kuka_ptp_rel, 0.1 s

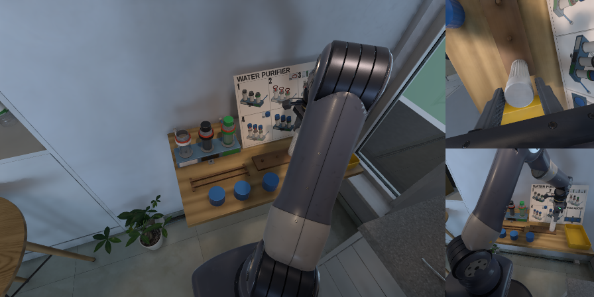R joints 38 45 72 0 64 52, 474 -320 131, 0 0 -100, 100 0 0, 47. Torso joints 547. Base. Head -17 50. Camera 15 129 719, 62 -19 -76, -30 -95 0

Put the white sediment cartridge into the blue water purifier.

GRIP(43.5)
